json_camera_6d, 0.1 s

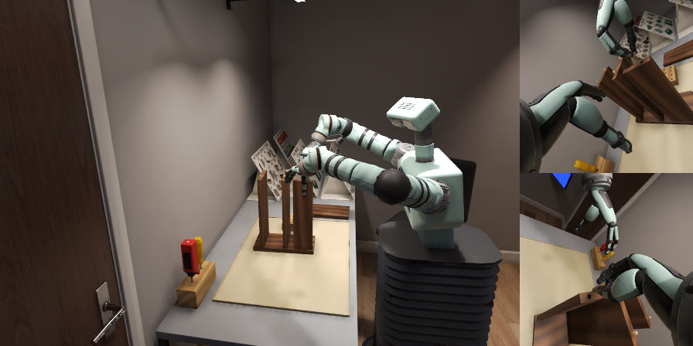R 190 -10 1475, -3 96 26, -84 12 -53, 0, tips 12 35 103, 21 48 105, 5 45 104. L 133 52 1365, -10 85 52, 49 50 -71, 81, tips 13 10 103, 17 -89 104, 4 -90 105. Base. Camera 821, -4 -95 -31
{"right": {"position": [0.190, -0.010, 1.475], "rotation": [0.542, 0.239, -0.806, -0.840, 0.115, -0.530], "gripper": 0.000, "thumb": [0.012, 0.035, 0.103], "index": [0.021, 0.048, 0.105], "middle": [0.005, 0.045, 0.104]}, "left": {"position": [0.133, 0.052, 1.365], "rotation": [0.865, -0.183, 0.468, 0.491, 0.502, -0.712], "gripper": 0.081, "thumb": [0.013, 0.010, 0.103], "index": [0.017, -0.089, 0.104], "middle": [0.004, -0.090, 0.105]}, "base": [0.000, 0.000, 0.000]}

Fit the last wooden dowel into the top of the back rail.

{"right": {"position": [0.190, -0.004, 1.479], "rotation": [0.541, 0.237, -0.807, -0.840, 0.111, -0.531], "gripper": 0.000, "thumb": [0.013, 0.039, 0.102], "index": [0.020, 0.044, 0.104], "middle": [0.005, 0.044, 0.104]}, "left": {"position": [0.133, 0.052, 1.366], "rotation": [0.864, -0.184, 0.468, 0.492, 0.500, -0.712], "gripper": 0.080, "thumb": [0.013, 0.010, 0.104], "index": [0.017, -0.089, 0.105], "middle": [0.004, -0.090, 0.105]}, "base": [0.000, 0.000, 0.000]}
